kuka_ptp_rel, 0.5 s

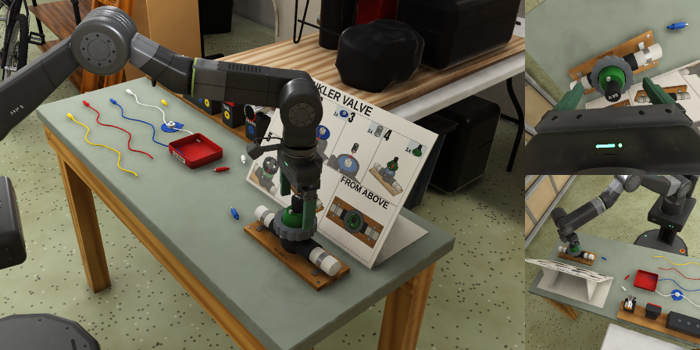R joints 26 68 30 0 82 161, 690 -378 118, 0 0 -100, 12 99 1, 110. Torso joints 430. Camera 245 -1141 770, 36 75 -55, 90 -44 0

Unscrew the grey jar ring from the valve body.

PTP_REL {A1 -0.04, A2 1.89, A3 1.50, A4 0.05, A5 -3.18, A6 0.02}
GRIP(107.0)
